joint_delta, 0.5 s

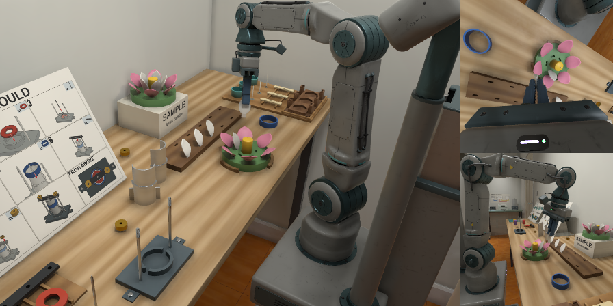R joints 21 0 -1 102 8 90 123, 390 -99 139, -13 21 -97, -54 81 25, 4. Torso joints 260. Camera -120 901 649, 41 -75 -52, -86 -51 6

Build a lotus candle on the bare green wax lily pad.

R496426507597532476616501
